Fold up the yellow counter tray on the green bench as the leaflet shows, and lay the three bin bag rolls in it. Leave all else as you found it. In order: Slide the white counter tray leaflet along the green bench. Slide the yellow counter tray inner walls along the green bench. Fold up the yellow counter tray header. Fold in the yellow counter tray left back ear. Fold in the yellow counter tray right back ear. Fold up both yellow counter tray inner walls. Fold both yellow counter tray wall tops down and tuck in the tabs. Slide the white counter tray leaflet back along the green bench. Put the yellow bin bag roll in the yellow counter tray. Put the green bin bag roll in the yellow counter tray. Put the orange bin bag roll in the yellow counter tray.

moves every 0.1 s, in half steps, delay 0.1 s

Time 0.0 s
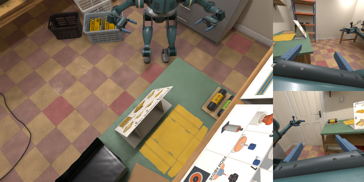C564 R483771525589508456456495410110e436803614 L618768518416506446448520583110e664800614

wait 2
L501498496496500499500
L501496492492498497500
L502492486489496494500
L502488482483496492500
L503484476477494489500
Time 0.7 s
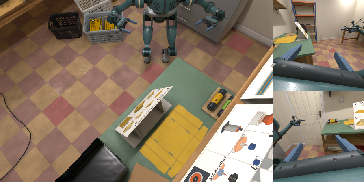C564 R483771525589508456456495410110e436803614 L618767516417505444447527581110e663800613

L504480472472492486500
L504474468468492484500
L505470464462490481500
L506466458457488478500
L504460456453488478500
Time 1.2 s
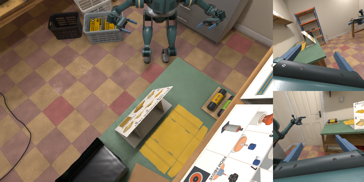C564 R483771525589508456456495410110e436803614 L619760508422499437448558563110e664802606

L502456456451486473500
L498452453445484471500
L494450453442482466500
L490446452438480464500
L482442453435478461500
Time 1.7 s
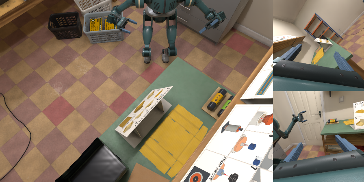C564 R483771525589508456456495410110e436803614 L619748495430487430464591519110e663804592

L470436452431476460500
L458428452428472462500e478502424
L451418455429470472500e478498426
L448414463431468487500e473496430
L455418472441470502500e472496438
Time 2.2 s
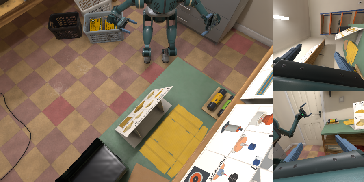C564 R483771525589508456456495410110e436803614 L609728482440461430498588452110e658804573

L466426481448474513500e471496446
L476430485451474518500e471492446
L480434487451470518500e467488443
L474436495446468513500e464484439
L466438499443462506500e459476432
